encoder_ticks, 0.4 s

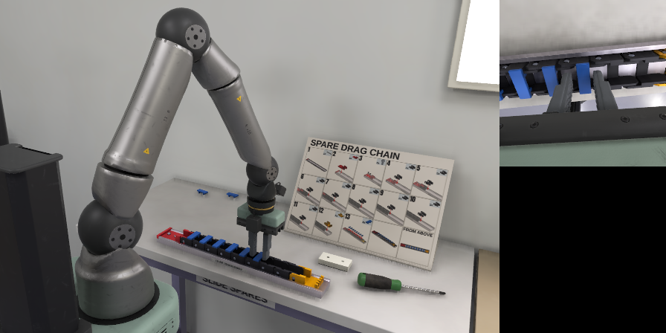R joints 23 20 -2 132 1 28 -23, 374 -150 50, 0 0 -100, -3 -100 0, 26. Torso joints 531. Base. Camera -469 -567 603, 83 45 -32, 48 -88 2
2306,2278,2030,3553,2058,2362,1786,26,531,0,0,2048

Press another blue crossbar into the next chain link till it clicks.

2215,2264,2040,3504,2049,2424,1887,26,531,0,0,2048
